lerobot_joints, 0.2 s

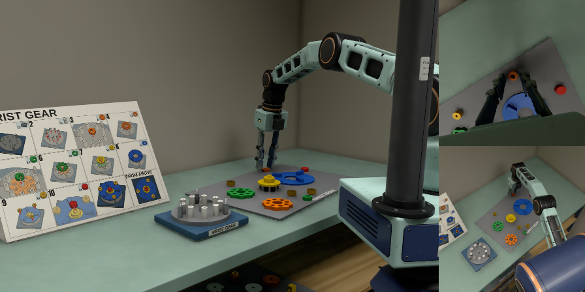R joints -9 70 9 39 -6 63 -13, 745 158 40, 13 7 -99, 44 -90 0, 36. Torso joints 381. Base. Camera -691 492 386, 97 -12 -19, -12 -99 0
{"j1.pos": -8.7, "j2.pos": 70.0, "j3.pos": 8.5, "j4.pos": 39.2, "j5.pos": -6.2, "j6.pos": 62.7, "j7.pos": -12.8, "grip.pos": 26, "t1.pos": 381.2, "forward.pos": 0.0, "left.pos": 0.0, "turn_left.pos": 0.0}

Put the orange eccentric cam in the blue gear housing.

{"j1.pos": -8.7, "j2.pos": 70.2, "j3.pos": 8.5, "j4.pos": 39.7, "j5.pos": -6.2, "j6.pos": 61.8, "j7.pos": -12.8, "grip.pos": 26, "t1.pos": 381.3, "forward.pos": -0.2, "left.pos": 0.0, "turn_left.pos": 0.0}
